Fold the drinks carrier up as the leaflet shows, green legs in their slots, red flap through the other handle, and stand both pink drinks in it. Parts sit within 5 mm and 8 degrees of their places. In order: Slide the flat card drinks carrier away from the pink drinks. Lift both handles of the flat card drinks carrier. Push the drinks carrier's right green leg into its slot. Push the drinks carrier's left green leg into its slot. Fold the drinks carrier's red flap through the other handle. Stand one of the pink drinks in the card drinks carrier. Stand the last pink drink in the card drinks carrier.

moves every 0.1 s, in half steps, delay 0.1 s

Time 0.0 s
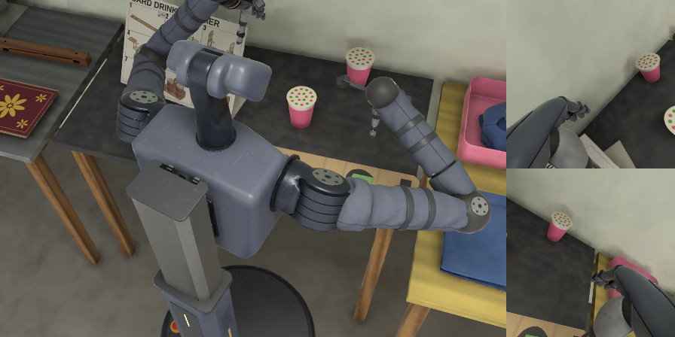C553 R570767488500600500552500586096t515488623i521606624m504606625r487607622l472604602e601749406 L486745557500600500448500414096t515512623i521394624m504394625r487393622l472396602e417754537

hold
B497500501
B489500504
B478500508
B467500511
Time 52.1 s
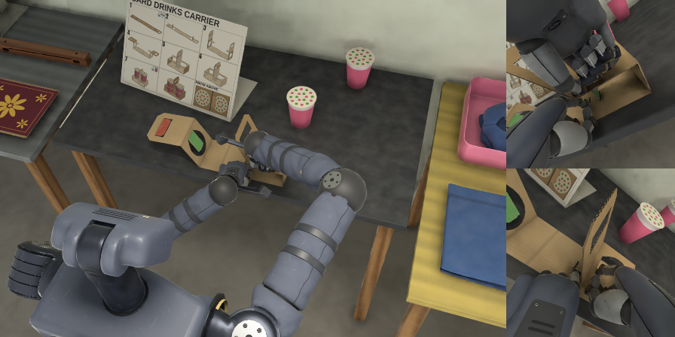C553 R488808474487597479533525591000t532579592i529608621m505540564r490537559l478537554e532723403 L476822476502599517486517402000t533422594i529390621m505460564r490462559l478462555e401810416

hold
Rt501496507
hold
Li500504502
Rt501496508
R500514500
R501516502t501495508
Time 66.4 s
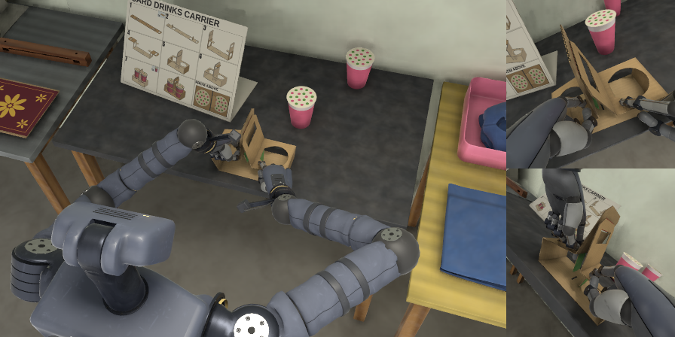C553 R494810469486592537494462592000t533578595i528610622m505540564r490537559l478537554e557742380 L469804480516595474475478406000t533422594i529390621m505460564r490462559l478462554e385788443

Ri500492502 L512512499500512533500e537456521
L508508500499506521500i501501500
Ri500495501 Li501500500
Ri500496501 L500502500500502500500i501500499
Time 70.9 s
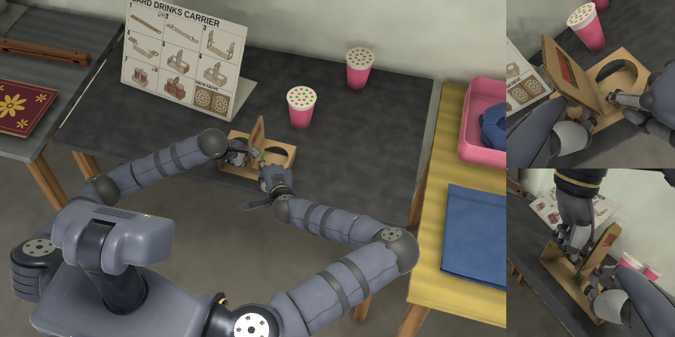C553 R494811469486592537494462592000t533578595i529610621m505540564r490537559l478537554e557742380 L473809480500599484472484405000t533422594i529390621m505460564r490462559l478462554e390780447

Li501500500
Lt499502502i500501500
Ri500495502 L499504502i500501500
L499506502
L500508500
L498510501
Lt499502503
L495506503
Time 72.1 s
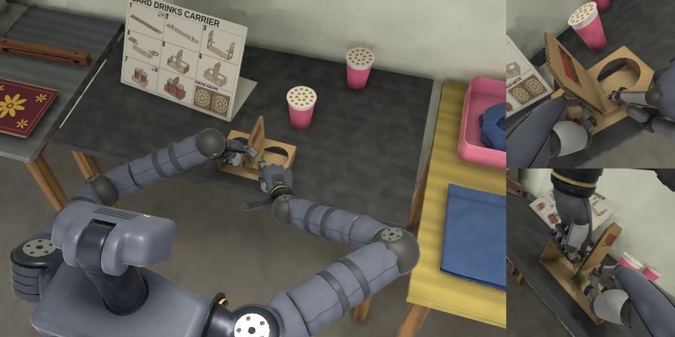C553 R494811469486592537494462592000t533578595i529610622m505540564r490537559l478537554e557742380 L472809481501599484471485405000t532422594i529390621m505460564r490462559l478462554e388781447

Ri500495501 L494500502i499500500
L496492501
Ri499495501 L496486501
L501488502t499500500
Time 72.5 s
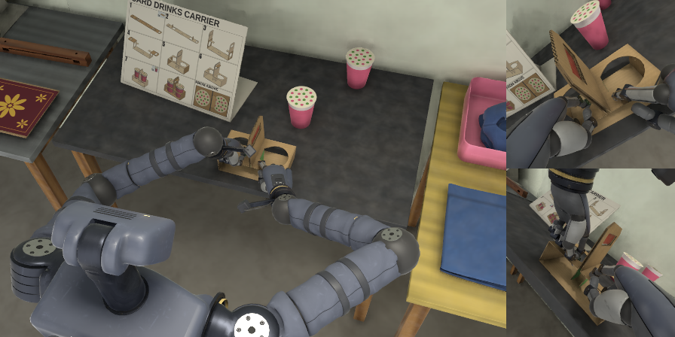C553 R494811469486592537494462592000t533578595i529610621m505540564r490537559l478537554e557742380 L470808481500599484472484405000t533423596i529390621m505460564r490462559l478462554e387780447

Ri499495502 Lt500499498
Lt500498497
L500500500
R500502500 L498496501
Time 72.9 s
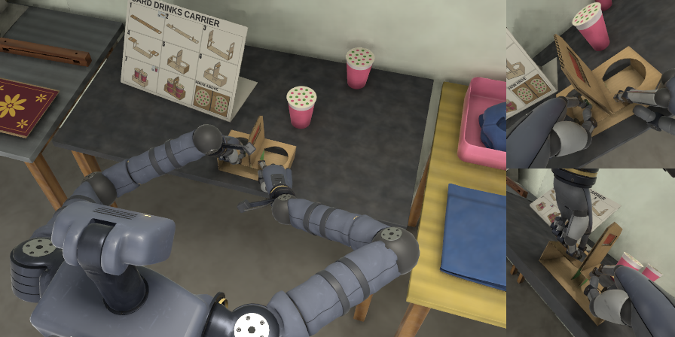C553 R494811469486592537494462592000t533578595i529610621m505540564r490537559l478537554e557742380 L470807481500599483472484405000t532422595i528390621m505460564r490462559l478462554e388780447

R504492499 L494474502
R507480496 L490452503499498498500
R509472496499498496500 L490450503494496493500
R509470494502496493500i500502499 L492460502489494488500
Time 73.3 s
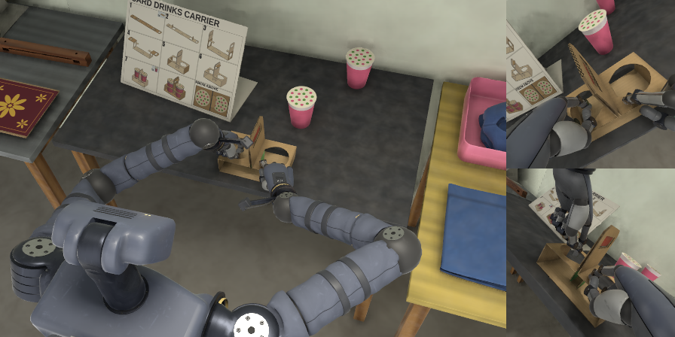C553 R495808468487592536494463593000t533578595i528605623m505540564r490537559l478537554e558740379 L469800482502599483472484405000t532422595i528390621m505460564r490462559l478462554e387778448

R507478494505492486500i500504499 L493474506485492481500
R505486495509486479500 L494484508481488476500
R503490495512482476500 L496488507479488474500
R502492493514482474500e499486498 L497490505478488473500
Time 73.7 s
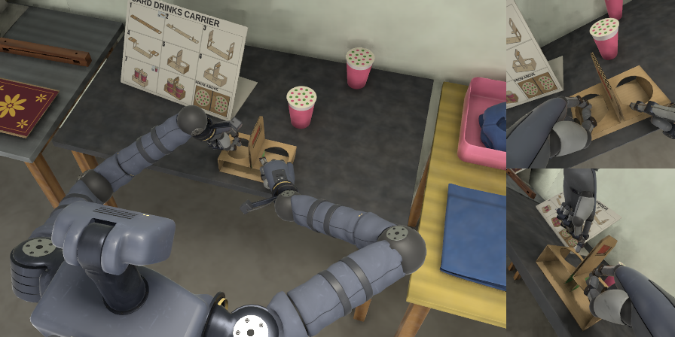C553 R497803467495591540482459590000t533578595i528609622m505540564r490537559l478537554e559736377 L468795482518594471476476406000t532422595i528390621m505460564r490462559l478462554e385778448

R504492493513482472500i500501500e499484498 L497492503478486473500
R503492495513480472500 L495490505479486474500e481516492
R503494495511480472500 L497490505479488474500
R504494493511482472500 L497492505478488473500
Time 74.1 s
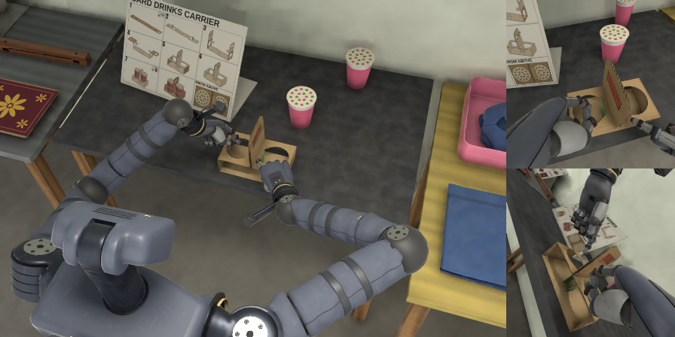C553 R498802466506587549463457582000t533578595i528610622m505540564r490537559l478537554e559734376 L468792483537584461479467408000t532422595i528390621m505460564r490462559l478462554e382782446

R504492493514482474500 L497492505478486473500
R500492494514480474500 L497492503479486474500
R495494497513480472500 L499492502479488474500
R488494503513482472500 L499494502478488473500
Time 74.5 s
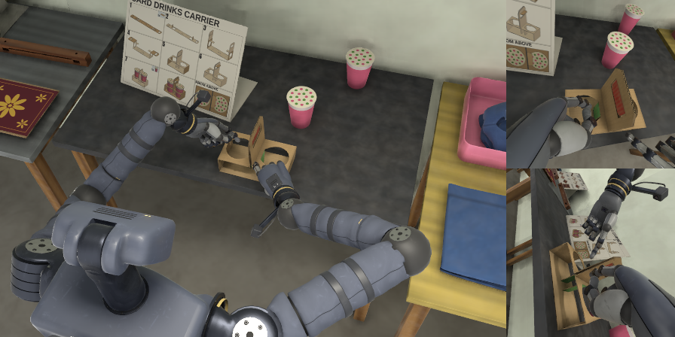C553 R499800465517579560441460570000t533578595i528610622m505540564r490537559l478537554e560732374 L468790483558566452480454413000t532422595i528390621m505460564r490462559l478462554e379787443

R477494508513482472500e493504514 L497494503478486473500
R470494510513482472500 L497492503481486474500
R468494511512482474500 L499492502479488474500
R468494512512480474500 L499494502478488473500
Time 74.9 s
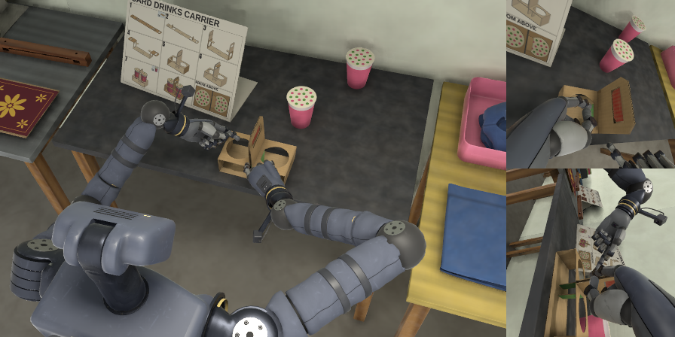C553 R494798467524568570424468557000t533578595i528610622m505540564r490537559l478537554e558732378 L469787484575544450478445419000t532422595i528390621m505460564r490462559l478462554e378793439

R468494512513480472500 L499494502478486473500
R468494511513480472500 L498494501478486473500
R470496510513482472500e485504522 L500492500479488474500
R470496510514482474500 L501492502479488474500
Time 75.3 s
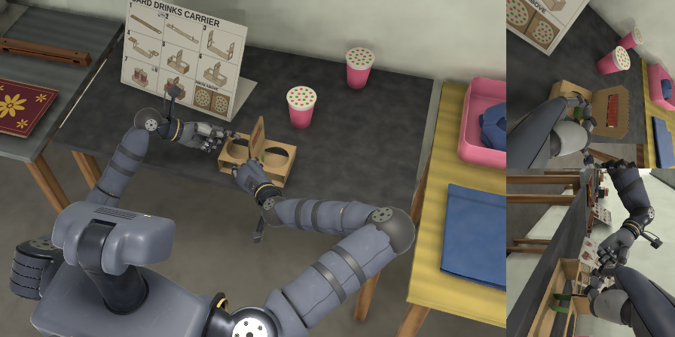C553 R487796471525555579411481542000t533578595i528610622m505540564r490537559l478537554e553730384 L469785485586519453474437427000t532422595i528390621m505460564r490462559l478462554e377799434

R470496510514482474500 L502492501480488472500
R471494509512482474500 L502494499478488473500
R483496506506488484500 L498494499479486474500
R494498502 L498494499481488476500
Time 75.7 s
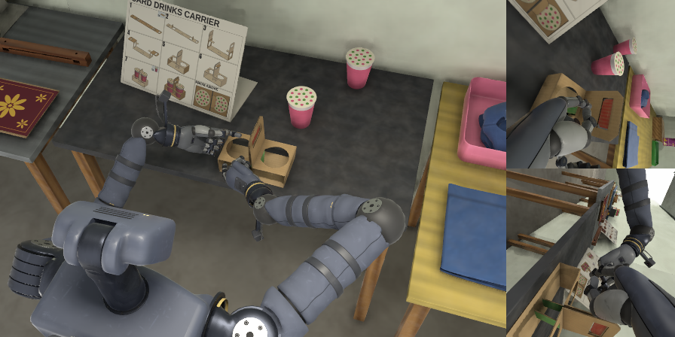C553 R481795473524544587405495529000t533578595i528610622m505540564r490537559l478537554e549729389 L469782485591497459468432434000t532422595i528390621m505460564r490462559l478462554e379805427

L500496500488492485500
L502498499
hold
hold
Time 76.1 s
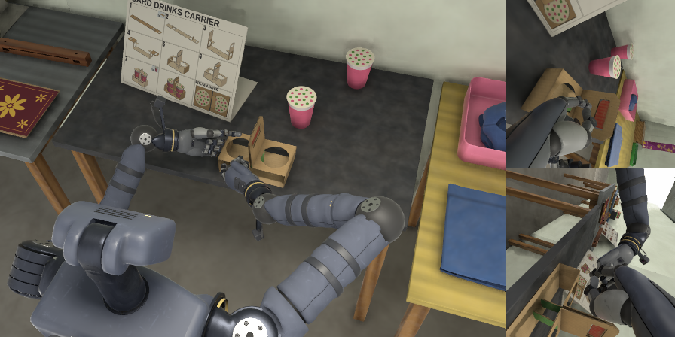C553 R481795473524542587404497528000t533578595i528610622m505540564r490537559l478537554e549729390 L469781485592483466464430438000t532422595i528390621m505460564r490462559l478462554e380808423

Rt500498502i500499500m500500501
Rt499485515i499499501m500498512r500500501
Rt493453531i497497502m500510541l500500501
Rt486426528i496497502m500541557r500502505l501501503
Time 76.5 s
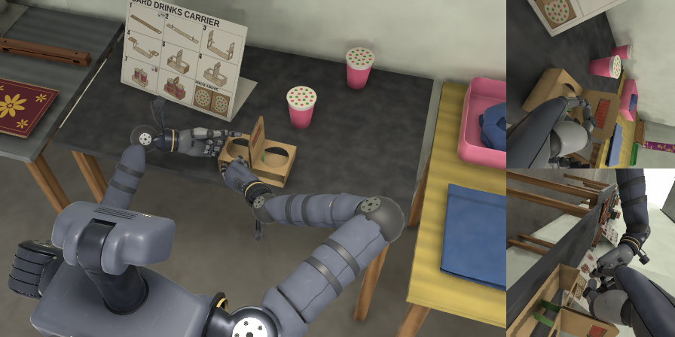C553 R481795473524543587404496528000t533570603i528610622m505538571r490537559l478537554e549729390 L469781485592483466464430438000t532422595i528390621m505460564r490462559l478462554e380808423

Rt487433515i496496502m501565546r500501504
Rt488451499i498498501m501556521l501501504
Rm501531502r500500502l500501503
Rt496489497m501511499l500500501
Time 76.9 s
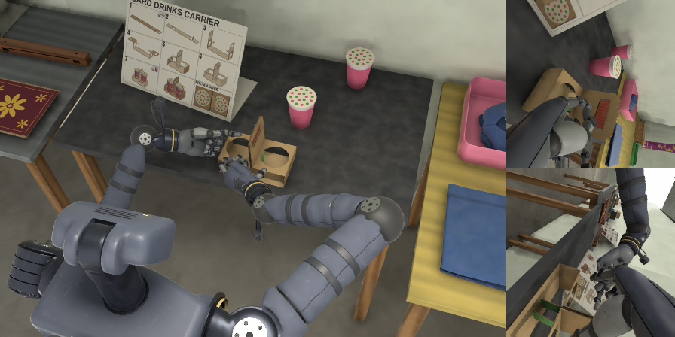C553 R480795473524543587404497528087t519499626i524606624m506596626r490538563l479538558e549729390 L469781485592483466464430438000t532422595i528390621m505460564r490462559l478462554e380808423

Rr500501501l500501501
R504504507t500511501i500492501m500491500r500502502
R509514520500498500500i500488501m500488500
R513520528t500512501i500488501m500488500
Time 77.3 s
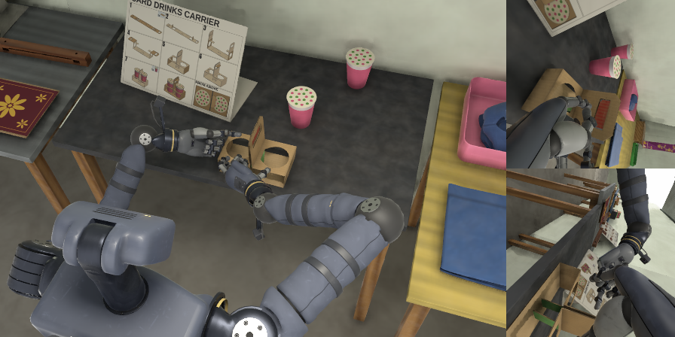C553 R481795474523543587404497527091t515495625i524601626m506601625r490540565l478539560e549729390 L469781485592483466464430438000t532422595i528390621m505460564r490462559l478462554e380808423

R513520528500498500500t500511500i500494499m500488500
R508516525t499510500i500492499m500488500
R506512523t500511500i500491500m500488500
R506510521t500510500i500490500m500488500e494510508
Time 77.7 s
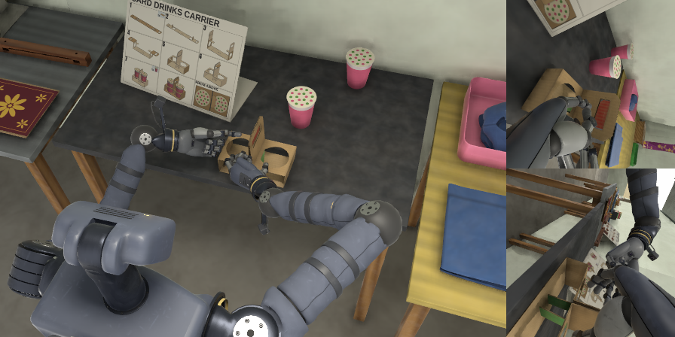C553 R483800480522543588404497526064t515508625i524588626m506585625r490540566l478539560e549734391 L469781485592483466464430438000t532422595i528390621m505460564r490462559l478462554e380808423

R506512521t500509500i500489500m500488500e494510508
R505510517t500509500i500489500m500489500e497510505
Rt500509500i500489500m500495500e499506502
Rt500503500i500494500m500497500
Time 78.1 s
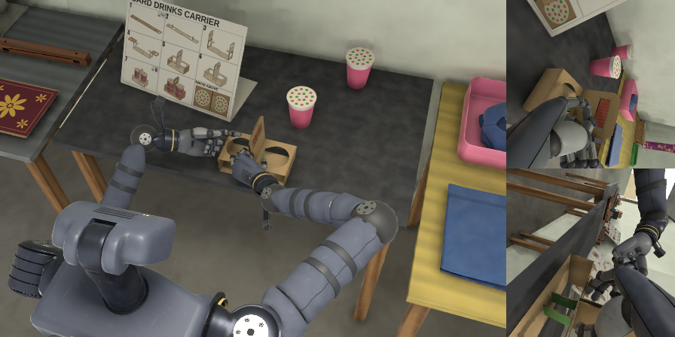C553 R485802484522543588404497526039t515519625i524575626m506571625r490540566l478539560e548736392 L469781485592483466464430438000t532422595i528390621m505460564r490462559l478462554e380808423

Rt500503500i500496500
Rt500504499i500497499m500497499l500500499
Rt500506500i500494500m500495500l501500500
Rt500505500i500494500m500495500
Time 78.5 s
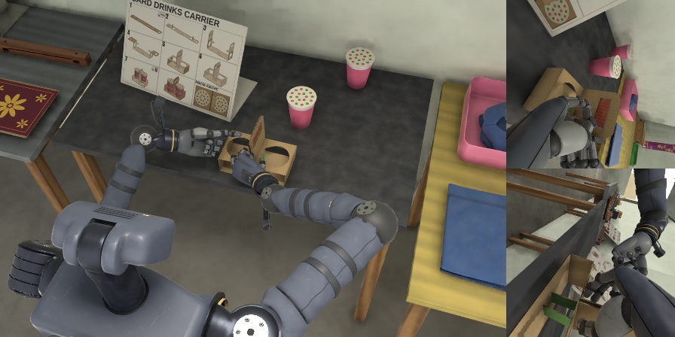C553 R484802484522543588404497526029t515525624i524568625m506568625r490540566l478539559e548737392 L469781485592483466464430438000t532422595i528390621m505460564r490462559l478462554e380808423

Rt500504500i500495500m500496500
Rt500505500i500494500m500495500
Rt500505500i500494500m500495500
Rt500505500i500494500m500495500
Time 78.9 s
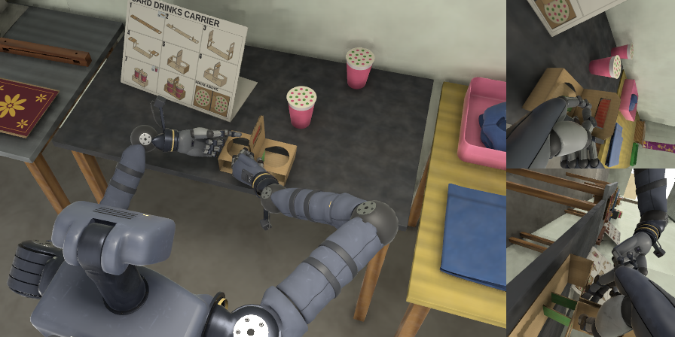C553 R485802484522543588404497526018t515529625i524562626m506563625r490540566l479539560e548737392 L469781485592483466464430438000t532422595i528390621m505460564r490462559l478462554e380808423

Rt500505500i500494500m500495500
Rt500505500i500494500m500495500
Rt500505500i500494500m500495500
Rt500500499i500498499m500495500
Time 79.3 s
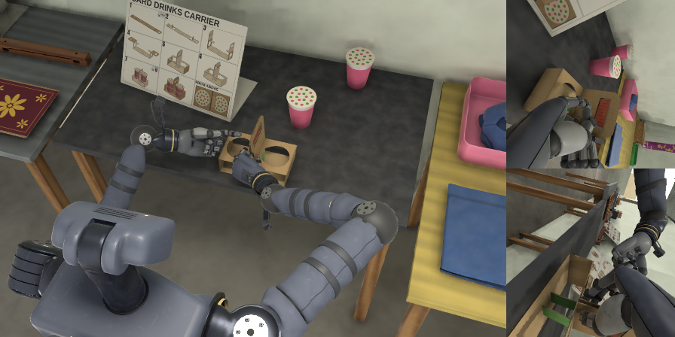C553 R484801484522542588404496526007t515535625i524556626m506556626r490540566l479539560e548737392 L469781485592483466464430438000t532422595i528390621m505460564r490462559l478462554e380808423

Rt500509497i499495498m500497498
Rt502522492i498490496m499493496r500500497l500500498
Rt504532486i497485494m499489493
Rt503526490i497488495m499491495l500500497
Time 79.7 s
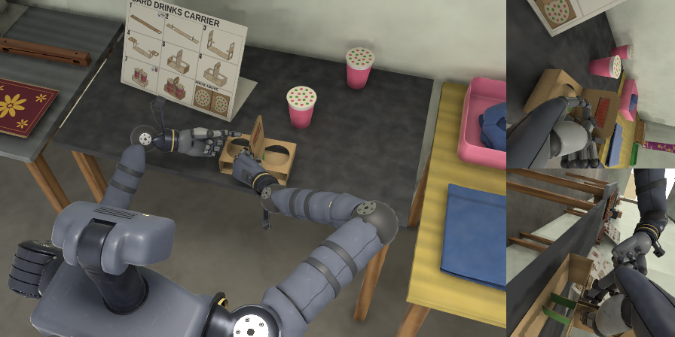C553 R485802484522542588404496526001t515537624i524553626m506554625r491540565l479539559e548737392 L469781485592483466464430438000t532422595i528390621m505460564r490462559l478462554e380808423

Rt502521491m499491495r499500497
Rt502524489i496488494m499489494l501500498
Rt502512495i499494497m500494497r500500499l500500499
R501498502t501500500i501500500m501500500r501500502l500500501
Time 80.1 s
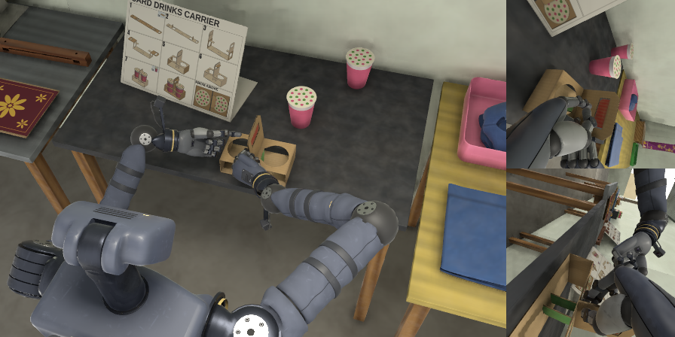C553 R485802484522543588404496526000t515539624i523552625m507553624r490540562l479540556e548737392 L469781485592483466464430438000t532422595i528390621m505460564r490462559l478462554e380808423

Rt501498500i501501500m500502500
Rt500498500i500503500m500503500
Rt500497500i500504500m500504500
Rt500492500i501511500m499508500l500500501
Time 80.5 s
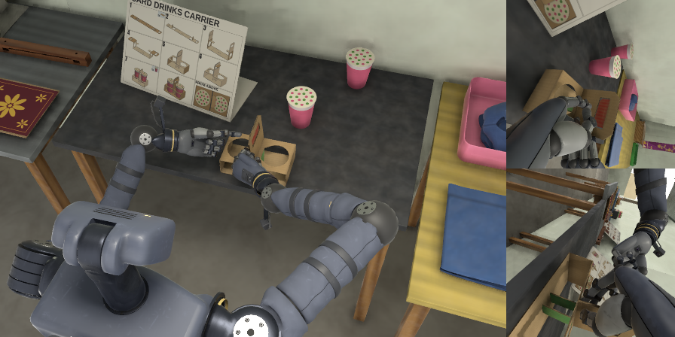C553 R485801484522543588404497526004t516536624i524554625m507556624r491540564l479540557e548736392 L469781485592483466464430438000t532422595i528390621m505460564r490462559l478462554e380808423

Rt500488500i500516500m499512500r499500501
Rt500491500i500513500m499510501r499500502l500500502
Ri499510500
Ri499502500
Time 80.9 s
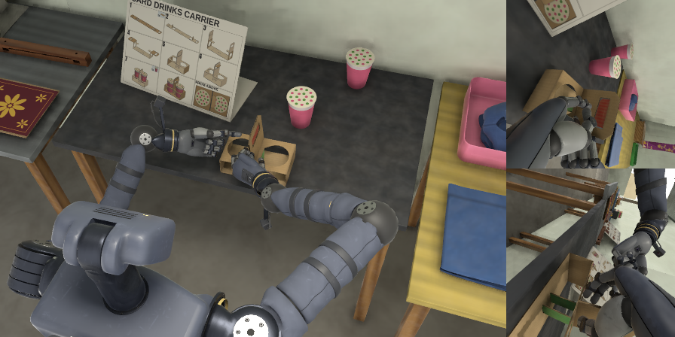C553 R485801484522543588404497526028t516526624i524569625m506568625r490540565l479539559e548736392 L469781485592483466464430438000t532422595i528390621m505460564r490462559l478462554e380808423

Rm500501500
hold
R500498500
R500496500
R499490496
